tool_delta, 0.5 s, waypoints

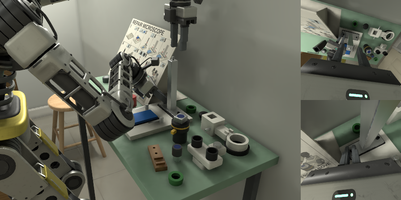R 47 440 893, 70 70 14, 21 -1 -98, 8. L 88 234 864, 0 100 0, 48 0 -88, 40. Base. Camera 484, 0 44 90, 100 1 0

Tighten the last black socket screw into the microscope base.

R500500500524500477504 L500500500 B500500500
